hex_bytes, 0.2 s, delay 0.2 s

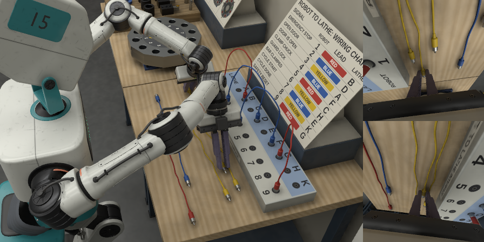R 129 950 795, 14 87 -48, 97 -1 26, 13. L 26 949 1167, -13 87 48, -96 0 -27, 14. Base. Camera 973, 0 69 72, 100 0 0

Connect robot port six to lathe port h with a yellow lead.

7497FB7477AC92592BFFF8678106B3841947717FFF800800800
